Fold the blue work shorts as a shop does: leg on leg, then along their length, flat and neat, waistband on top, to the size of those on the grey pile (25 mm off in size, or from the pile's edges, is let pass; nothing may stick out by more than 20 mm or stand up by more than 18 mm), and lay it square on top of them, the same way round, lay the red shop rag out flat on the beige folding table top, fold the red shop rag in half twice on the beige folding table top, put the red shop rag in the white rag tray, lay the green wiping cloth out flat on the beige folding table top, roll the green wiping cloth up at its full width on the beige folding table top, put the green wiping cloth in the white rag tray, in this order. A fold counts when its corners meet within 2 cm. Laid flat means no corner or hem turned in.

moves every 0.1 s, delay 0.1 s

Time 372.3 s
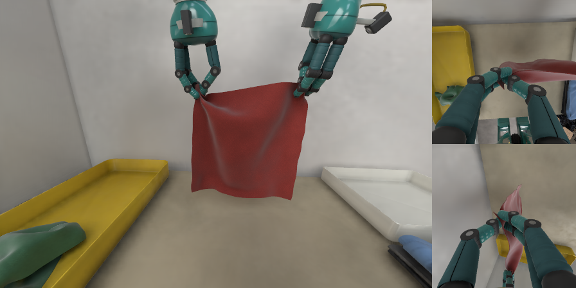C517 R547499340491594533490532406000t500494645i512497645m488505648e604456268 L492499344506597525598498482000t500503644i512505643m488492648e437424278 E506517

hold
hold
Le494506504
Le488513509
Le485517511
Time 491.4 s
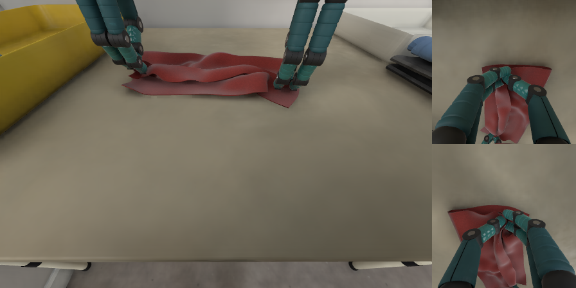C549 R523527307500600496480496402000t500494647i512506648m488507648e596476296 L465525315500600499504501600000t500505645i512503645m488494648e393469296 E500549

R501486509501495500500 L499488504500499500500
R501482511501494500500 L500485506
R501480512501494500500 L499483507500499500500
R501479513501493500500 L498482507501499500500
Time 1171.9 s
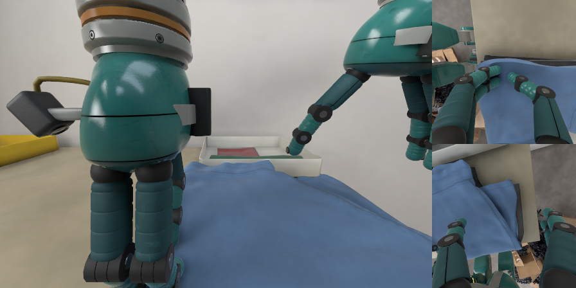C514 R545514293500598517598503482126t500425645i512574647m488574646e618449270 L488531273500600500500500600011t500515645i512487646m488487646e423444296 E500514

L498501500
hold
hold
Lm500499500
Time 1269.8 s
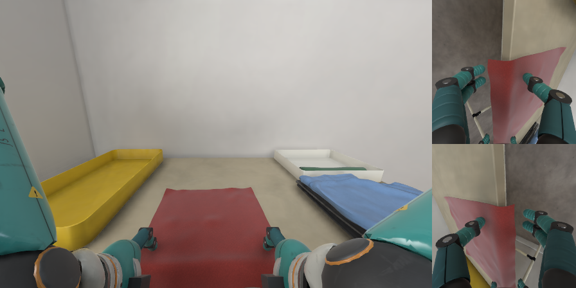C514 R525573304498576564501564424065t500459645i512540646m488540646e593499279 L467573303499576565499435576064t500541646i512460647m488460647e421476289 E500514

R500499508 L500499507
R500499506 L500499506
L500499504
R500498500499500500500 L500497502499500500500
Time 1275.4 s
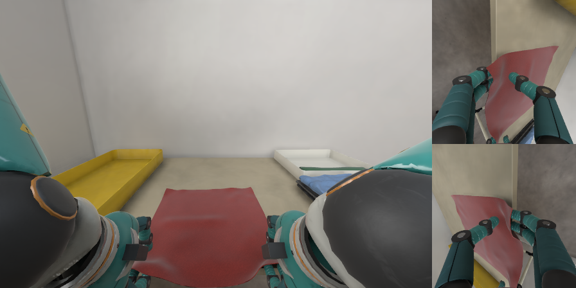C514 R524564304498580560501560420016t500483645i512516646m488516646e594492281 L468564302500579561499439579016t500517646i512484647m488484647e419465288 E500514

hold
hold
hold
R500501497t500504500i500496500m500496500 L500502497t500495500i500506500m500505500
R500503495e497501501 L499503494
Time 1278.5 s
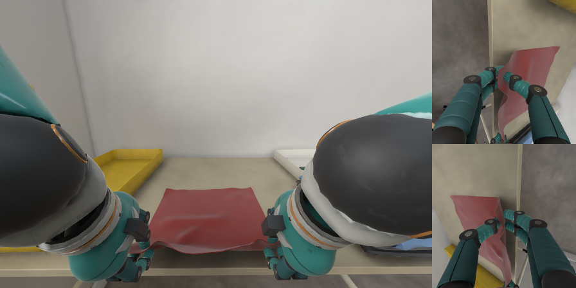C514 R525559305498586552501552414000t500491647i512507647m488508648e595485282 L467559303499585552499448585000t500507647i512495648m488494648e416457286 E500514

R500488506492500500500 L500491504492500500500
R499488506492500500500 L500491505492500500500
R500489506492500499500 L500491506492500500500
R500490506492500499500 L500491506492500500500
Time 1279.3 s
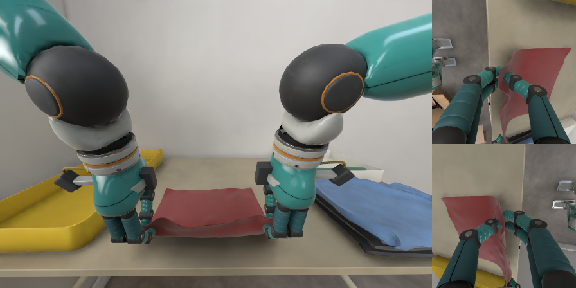C514 R525550309499596528502528404000t500491647i512507647m488508648e596474283 L467551307500596527499473596000t500507647i512496648m488494648e416442282 E500514

R500493507489500500500 L500494507489500500500
R499494508490500500500 L500493508490500500500
R500495507491500500500 L500494506491500500500
R500496505493500500500 L500496504493500500500
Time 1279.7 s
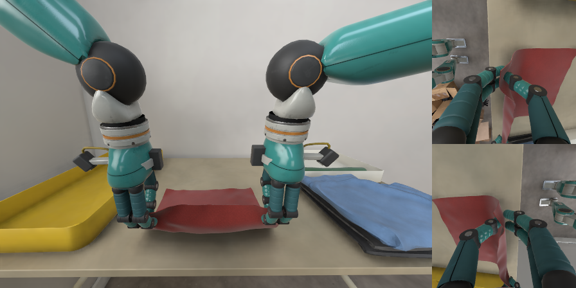C514 R524548312499599512502512401000t500491647i512507647m488508648e594472284 L467548310500599512499488599000t500507647i512496648m488494648e416440281 E500514

hold
hold
hold
hold
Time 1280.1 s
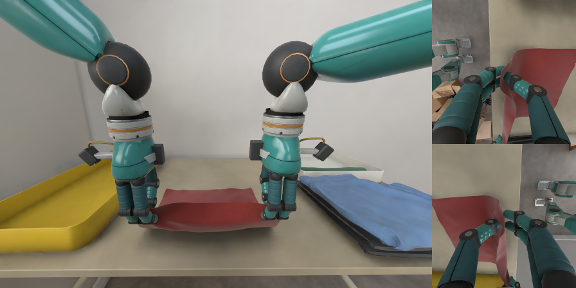C514 R524547313499600507502507400000t500491647i512507647m488508648e593472284 L467548310500600508499492600000t500507647i512496648m488494648e415441281 E500514

B502500500
B511500500
L500500501 B525500501
L500501503499500500500 B540500501
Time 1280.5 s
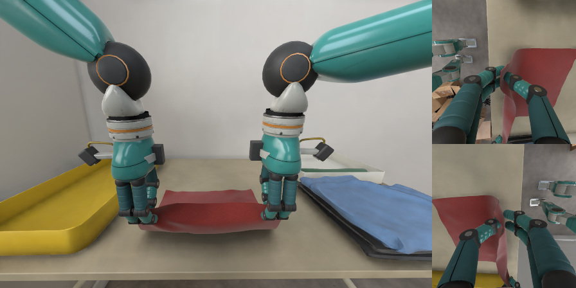C515 R527547314500600508501508400000t500491647i512507647m488508648e595472284 L470548312500600508500492600000t500507647i512496648m488494648e418442283 E500514

B550501502
L500502504 B555501502
B553500502
B546500501
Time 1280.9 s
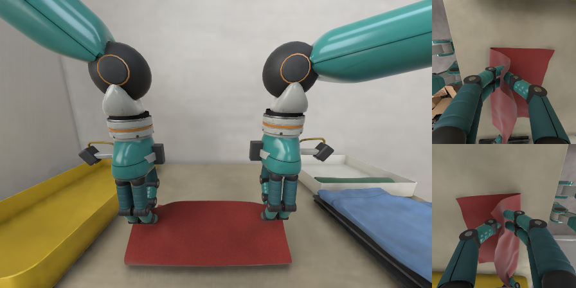C514 R525547316500600507500507400000t500491647i512507647m488508648e593472283 L468548314500600507500493600000t500507647i512496648m488494648e415441282 E500514

B535500501
B521500500
hold
hold
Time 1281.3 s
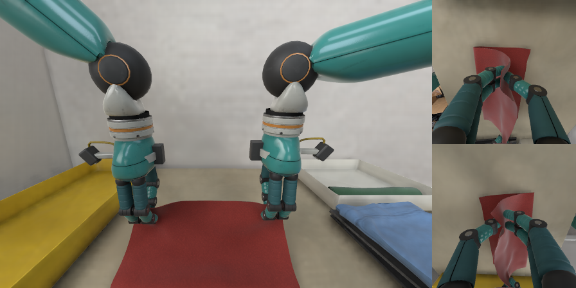C515 R527548313500600507500507400000t500491647i512507647m488508648e595472283 L470549312500600507500493600000t500507647i512496648m488494648e418442282 E500514

hold
hold
hold
hold
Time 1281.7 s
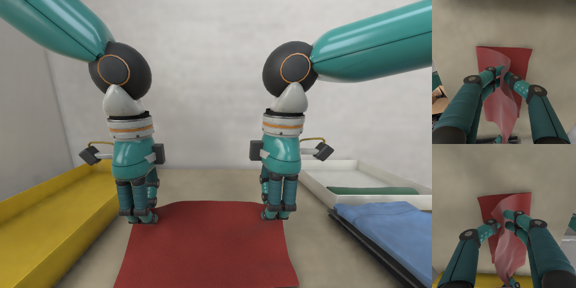C515 R527546312499600507501507400000t500491647i512507647m488508648e595471283 L470547310500600507499493600000t500507647i512496648m488494648e418441282 E500514

hold
hold
hold
hold
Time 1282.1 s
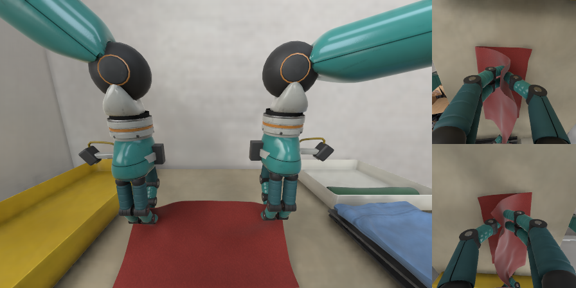C515 R527546312499600507501507400000t500491647i512507647m488508648e595471283 L470547310500600507499493600000t500507647i512496648m488494648e418441281 E500514

R500502503498500500500 L499501503498500500500
R500503506495500500500 L499502505495500500500
R499505509493500500500 L499504507493500500500
R500507511491500500500 L498506509491500500500
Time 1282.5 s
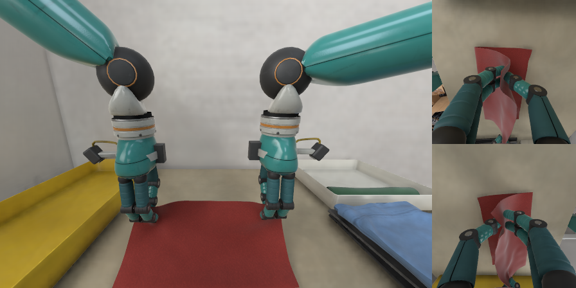C514 R527549315499600502500502400000t500491647i512507647m488508648e594473284 L470549313500600502500498600000t500507647i512496648m488494648e418444284 E500514

R500508511490500500500 L498506509490500500500
R500507511490500500500 L499506508490500500500
R500507511491500500500 L499506508491501500500
R500508510491501500500 L499507507491501500500
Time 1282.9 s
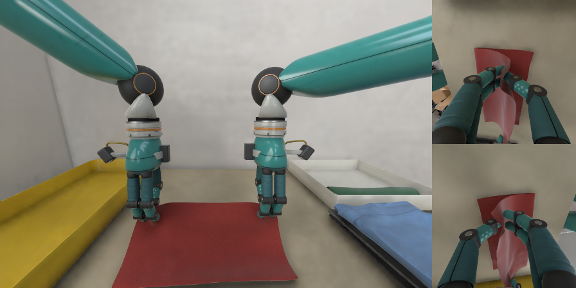C514 R527552319499599487500487401000t500491647i512507647m488508648e589477286 L469552316500599487500513599000t500507647i512496648m488494648e419451286 E500514

R500507510492501500500 L499507507491500500500
R499507510493500499500 L499506507492500500500
R499507509493500499500 L498506507493500500500
R499507508493500500500 L498507506494500500500
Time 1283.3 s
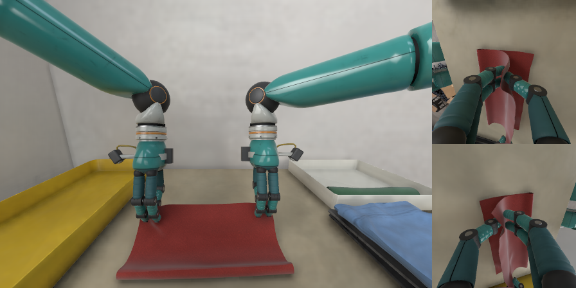C514 R527555324500597475500475403000t500491647i512507647m488508648e581481288 L469555319500597474501526597000t500507647i512496648m488494648e422459289 E500514

R499507508494500500500 L499507505494500500500
R499507507494500500500 L499507505493500500500e513513504
R499507506493500500500 L500508504493500500500
R499506505494500500500 L500507504494500501500
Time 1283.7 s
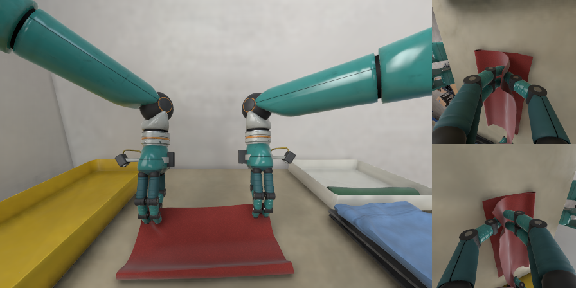C514 R526558327499594465500465406000t500491647i512507647m488509648e573485290 L468558321500593465501535593000t500507647i512496648m488494648e426466291 E500514

R499506504495500499500 L500506504495500501500
R500506504495500499500 L500506504495500500500
R500506504496499500500 L500506503496500500500
R500506503497500500500 L500506503497500500500
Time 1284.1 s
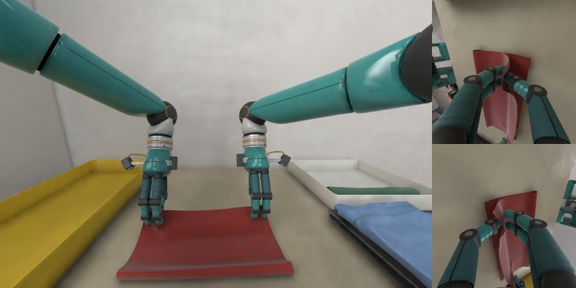C514 R526561328500590457500457410000t500491647i512507647m488509648e562489290 L468560323500590457500543590000t500507647i512496648m488494648e432473292 E500514

R500505502498500500500 L501504502497500500500
R500503501498500500500 L500504501
L500502500499500500500
R500500500
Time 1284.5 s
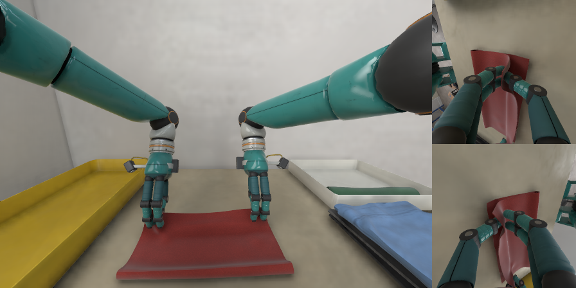C514 R526562329499589453500453411000t500491647i512507647m488509648e555491289 L468562324500589454500546589000t500507647i512496648m488494648e435477292 E500514

hold
hold
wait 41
R500501500 L500501500
R500502500 L500502500501500500500
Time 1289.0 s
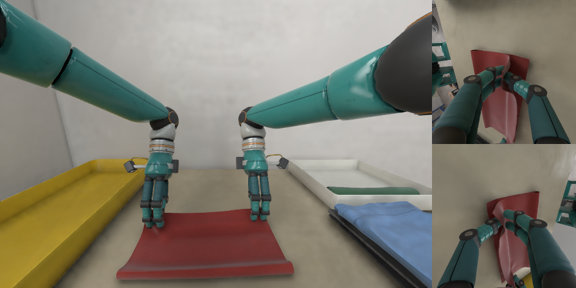C514 R526562329500589454500454411000t500491647i512507647m488509648e555491289 L468562323500589454500546589000t500507647i512496648m488494648e435477292 E500514

R500503500501500500500 L501503500502500500500
R500503500502500500500 L500502500502500500500
R501502499502500500500 L500502499
R501502499502500500500 L500502499501500500500
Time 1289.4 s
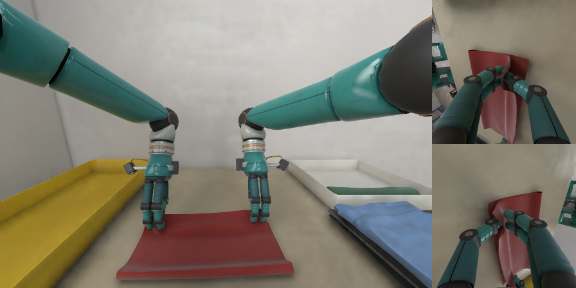C514 R526564329500589455500455411000t500491647i512507647m488509648e556491289 L469563323500590456500544590000t500507647i512496648m488494648e434477292 E500514

hold
hold
hold
R501501501501500500500t500512494i500491496m500489495 L500500501501500500500t500489494i500510495m500510495
R501501501502500500500t500503497i500499498m500497497 L500501502503500500500t500498497i500500497m500501497
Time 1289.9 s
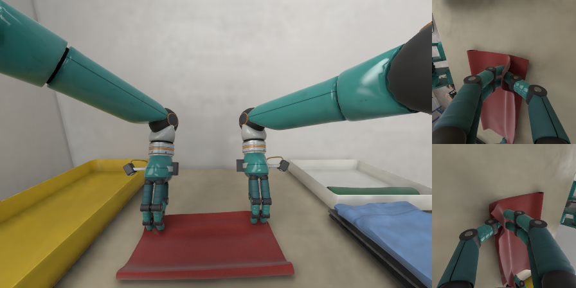C514 R526564329500590457500457410000t500491647i512507647m488509648e559491290 L469564323500590456500544590000t500507647i512496648m488494648e434477292 E500514

R501501502503500500500t500493499i500509499m500507498 L500502503504500500500t500509499i500489499m500490499
R500501502504500500500t500489499i500512499m500511499 L499502503504500500500t500513499i500485499m500487499
R500501503505500500500t500488500i500512500m500512500 L499501504504500500500t500514500i500485500m500486500
R500502503505500500500t500493500i500507500m500507500 L500501504504500500500t500508500i500492500m500492500
